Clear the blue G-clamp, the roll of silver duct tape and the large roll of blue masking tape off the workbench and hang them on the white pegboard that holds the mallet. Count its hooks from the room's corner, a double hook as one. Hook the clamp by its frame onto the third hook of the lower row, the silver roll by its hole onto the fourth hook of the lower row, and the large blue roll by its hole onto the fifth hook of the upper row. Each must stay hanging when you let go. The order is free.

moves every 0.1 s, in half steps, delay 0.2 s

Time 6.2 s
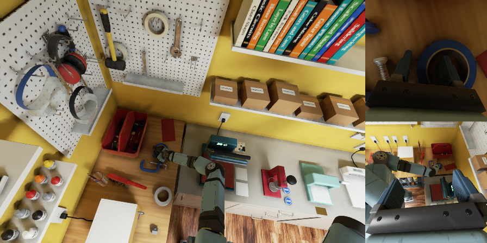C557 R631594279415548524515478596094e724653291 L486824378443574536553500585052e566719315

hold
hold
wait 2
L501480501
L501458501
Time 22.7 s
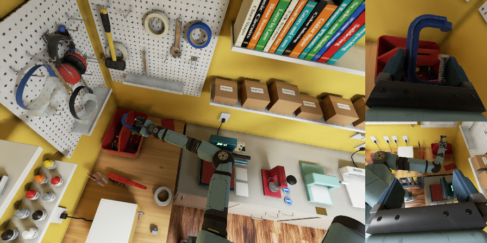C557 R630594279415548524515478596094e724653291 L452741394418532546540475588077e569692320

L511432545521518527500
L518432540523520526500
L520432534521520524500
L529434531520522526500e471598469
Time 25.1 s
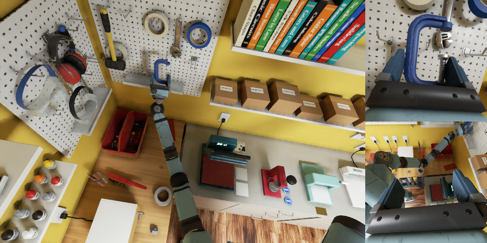C557 R630594279415548524515478596094e724653291 L490667427506446584600500493077e523740307

hold
L500496503
L501498517500500503500
L505502534502500504500
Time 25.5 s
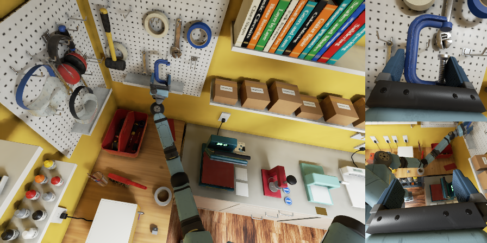C557 R631594279415548524515478596094e724653291 L490667427506446584600501493077e523739307

L507502549
L510500557
L511500550
L509506538
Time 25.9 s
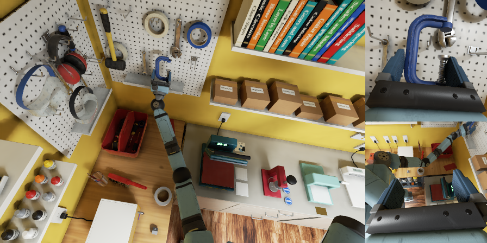C557 R630594279415548524515478596094e724653291 L491668435507445583600502493077e526733312

L505514521
L505520507
L504522501
L504520501
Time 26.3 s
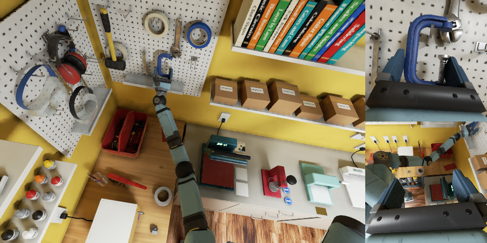C557 R631594279415548524515478596094e724653291 L493671443507445583600502493077e528724316

L504512501
hold
hold
hold
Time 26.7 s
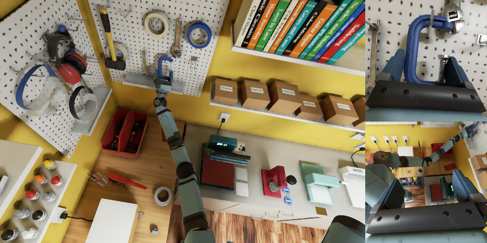C557 R631594279415548524515478596094e724653291 L494675443507445583600502493077e529725316

hold
L500494497
hold
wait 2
L501498499499500501518
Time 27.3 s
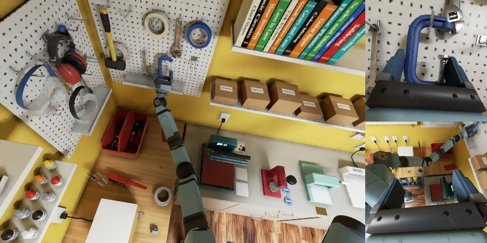C557 R630594279415548524515478596094e724653291 L493675443507445583600502493077e529725316

hold
hold
hold
hold
hold
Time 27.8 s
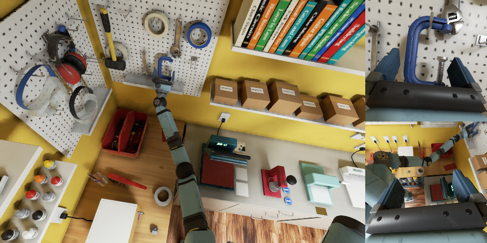C557 R631594279415548524515478596094e724653291 L494674443508446584600503493094e529725316

L498504490
L497504470
L497504452
L498506439
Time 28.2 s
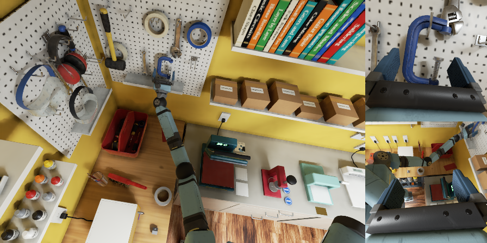C557 R631594279415548524515478596094e724653291 L493675442508446584600503493094e529727315

L497506441
L497506455
L500504473
L501500490
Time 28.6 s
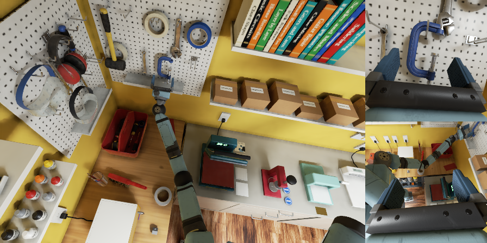C557 R631594279415548524515478596094e724653291 L493676430508446584600503493094e528740308

hold
hold
L499500499
L498510493500502500496
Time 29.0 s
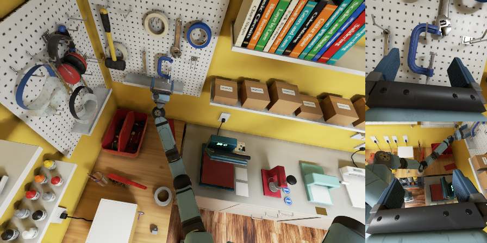C557 R631594279415548524515478596094e724653291 L493676427508446584600503493094e527743305

L499526480496502502500
L498544466490504502492
L497562452486506501500
L497574441483508501491
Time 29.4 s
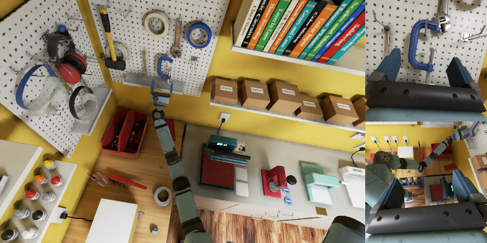C557 R631594279415548524515478596094e724653291 L493680424509448585600504492082e526746303

L498582434482508502500
L497586431480508504490
L500586431478508504500
L499584429477506501491
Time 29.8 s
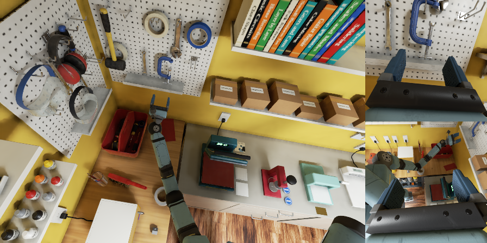C557 R631594279415548524515478596094e724653291 L492697410514460591599503486064e518760288

L500586428477504501500
L501586426475502501500
L504584426475502501500
L503582425475502501500
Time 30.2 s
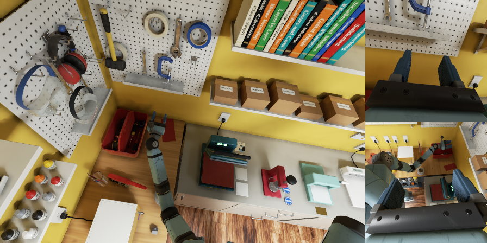C557 R631594279415548524515478596094e724653291 L491716394518477596598502482054e513773269

L504582423472500502500
L504582423472498502500
L505582422472496502500
L505582422472496502500
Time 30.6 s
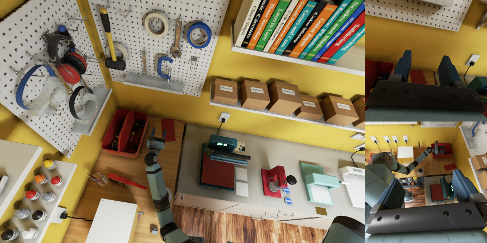C557 R631594279415548524515478596094e724653291 L492734377518497598598500482054e514781250

L505582422472496502500e518516417
L507582420472494502500e521512417
L505580419472492502500e527510419
L507580417472492502500
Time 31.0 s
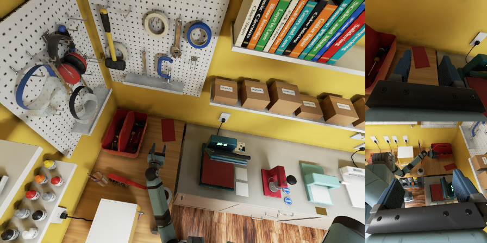C557 R631594279415548524515478596094e724653291 L493752359515519597599498485054e518785232

L507580417472494502500
L505580419472492502500
L504580418472492502500
L504578418472492502500e530492427
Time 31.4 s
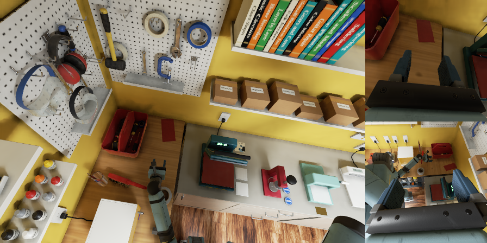C557 R631594279415548524515478596094e724653291 L494770341509539592600497492054e524787213

L504578418470492503500e545492438
L502578416472490502500
L501580418472490502500
L498574424473492500500e515484441
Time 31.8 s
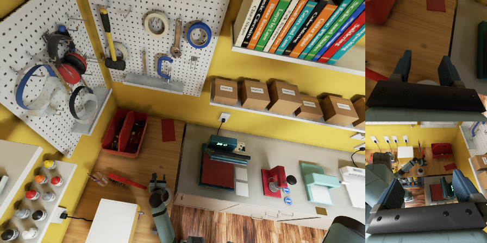C557 R630594279415548524515478596094e724653291 L495787322502558582600498499054e533786198

L496566432476494500500e501484445
L495552445483496501500e495484455
L498536460487496502500e489486464
L499522477492498500500
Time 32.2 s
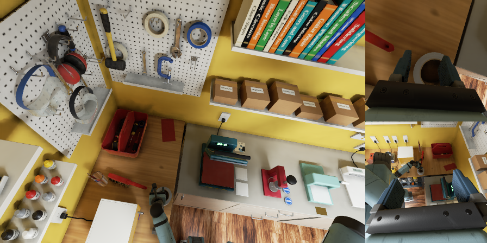C557 R631594279415548524515478596094e724653291 L494803306497572569600499505054e538782185

L500510492
hold
hold
hold
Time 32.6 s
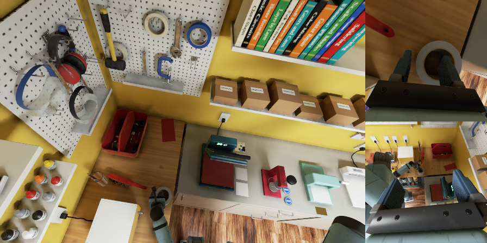C557 R631594279415548524515478596094e724653291 L494807302496575566600500507054e536780180

hold
hold
L501500501
L500502503
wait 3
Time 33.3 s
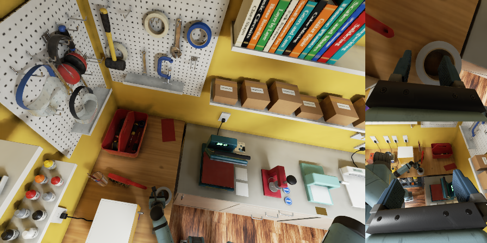C557 R631594279415548524515478596094e724653291 L494807302496575566600500507054e536781180

L500516506
L498534511
L498542509
L497544503
